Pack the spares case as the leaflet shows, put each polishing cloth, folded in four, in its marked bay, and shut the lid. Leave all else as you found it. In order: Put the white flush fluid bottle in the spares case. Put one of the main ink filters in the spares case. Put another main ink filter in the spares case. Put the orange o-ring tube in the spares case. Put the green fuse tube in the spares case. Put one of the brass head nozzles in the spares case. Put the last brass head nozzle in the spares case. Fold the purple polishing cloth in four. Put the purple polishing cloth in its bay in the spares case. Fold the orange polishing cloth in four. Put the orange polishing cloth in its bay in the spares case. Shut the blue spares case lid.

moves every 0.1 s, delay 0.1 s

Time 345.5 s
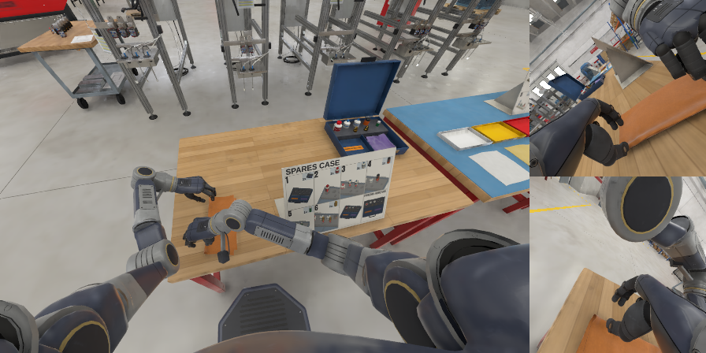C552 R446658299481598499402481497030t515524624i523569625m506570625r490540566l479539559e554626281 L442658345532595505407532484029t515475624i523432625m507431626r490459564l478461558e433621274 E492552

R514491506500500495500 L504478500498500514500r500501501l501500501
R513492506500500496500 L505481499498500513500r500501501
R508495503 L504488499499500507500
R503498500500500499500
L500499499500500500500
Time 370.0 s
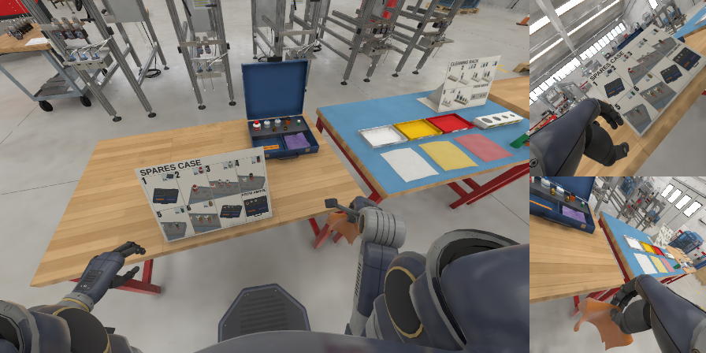C552 R572636313502600505551495586000t516542622i523556624m506555623r490543556l478542551e546628223 L409638280503591542493542410031t515476624i523431625m507430625r490460566l479461559e472628220 E492552

hold
R499499499500500500500
hold
R500500500
hold
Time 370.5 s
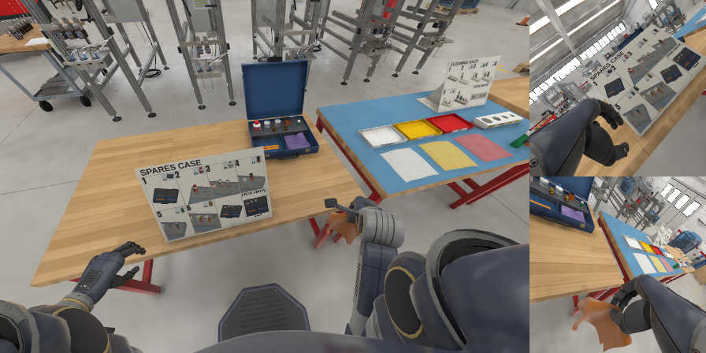C552 R572636313503600505551495586000t516542622i523556624m506555623r490543556l478542551e547628223 L409638280503591542493542410031t515476624i523431625m507430625r490460566l479461559e472628220 E492552

hold
hold
B501498503
B505492512
B511484524
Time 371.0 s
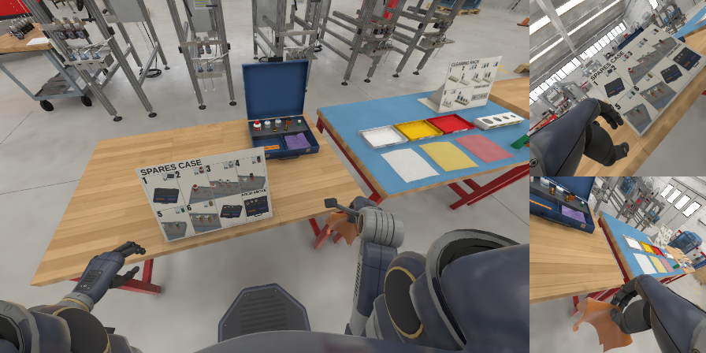C552 R573636313503600505551494586000t516542622i523556624m506555623r490543556l478542551e547628223 L409638280503591542493543410031t515476624i523431625m507430625r490460566l479461559e472628220 E492552

B516476536
B521469547
B525463556
B529459563
B532455569
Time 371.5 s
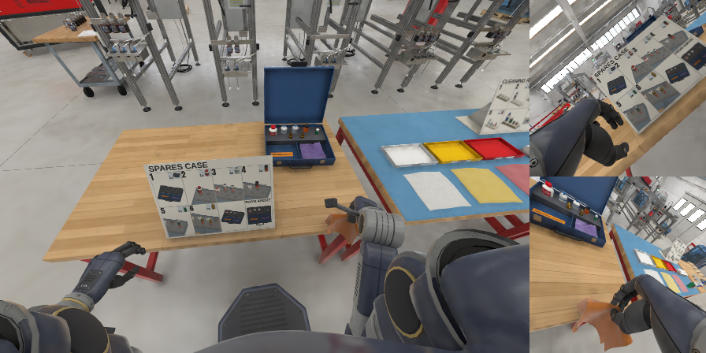C552 R573636313503600505551494586000t516542622i523556624m506555623r490543556l478542551e544628221 L409638280503590542493543410031t515476624i523431625m507430625r490460566l479461559e470628220 E492552

B534453573
B535452575
B535452575
B534453574
B532455570
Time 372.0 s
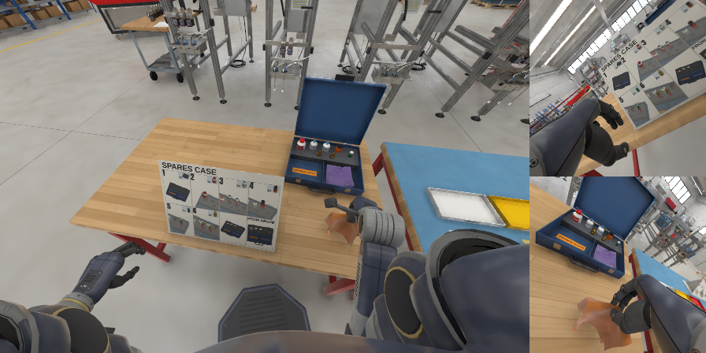C552 R572636313503600505551495586000t516542622i523556624m506555623r490543556l478542551e544628220 L409638280503591542493542410031t515476624i523431625m507430625r490460566l479461559e469628219 E492552

B529459564
B525464556
B520469547
B516476536
B511483525
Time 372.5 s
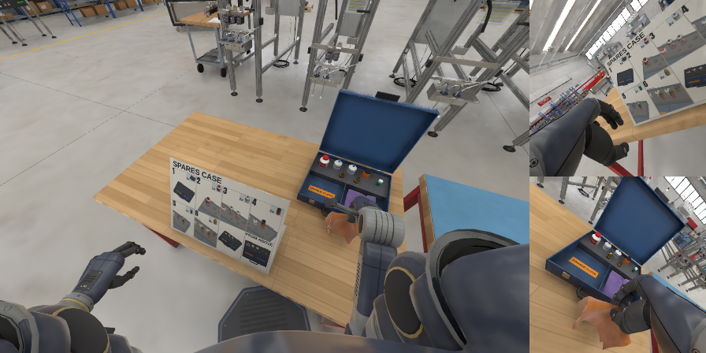C552 R572636313503600504551495586000t516542622i523556624m506554623r490543556l478542551e545628221 L409638280503591542493542410031t515476624i523431625m507430625r490460566l479461559e470628219 E492552

B506491513
hold
hold
hold
hold
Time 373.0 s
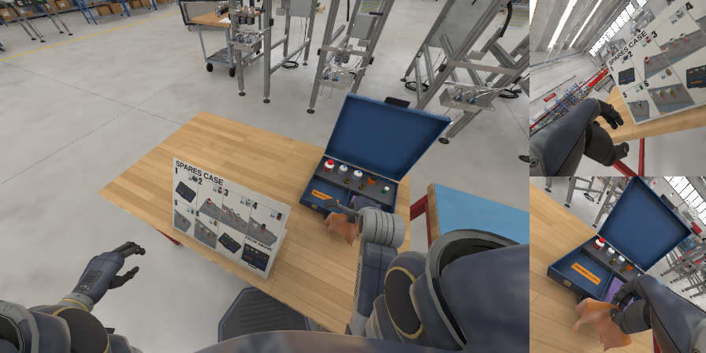C552 R573636313503600505551494586000t516542622i523556624m506554623r490543556l478542551e547628223 L409638280503591542493543410031t515476624i523431625m507430625r490460566l479461559e472628220 E492552

hold
hold
hold
hold
hold
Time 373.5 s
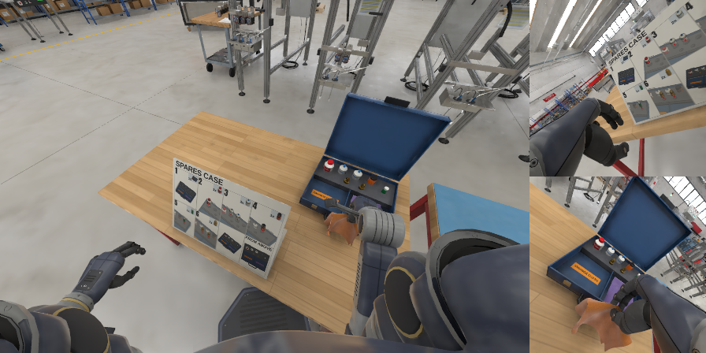C552 R572636313503600505551495586000t516542622i523556624m506554623r490543556l478542551e547628223 L409638280503591542493542410031t515476624i523431625m507430625r490460566l479461559e472628220 E492552

hold
hold
hold
hold
hold
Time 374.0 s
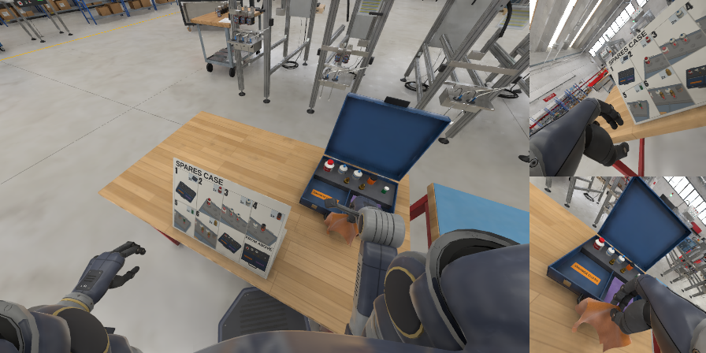C552 R572636313503600505551495586000t516542622i523556624m506554623r490543556l478542551e547628223 L409638280503591542493542410031t515476624i523431625m507430625r490460566l479461559e472628220 E492552

hold
hold
hold
hold
hold
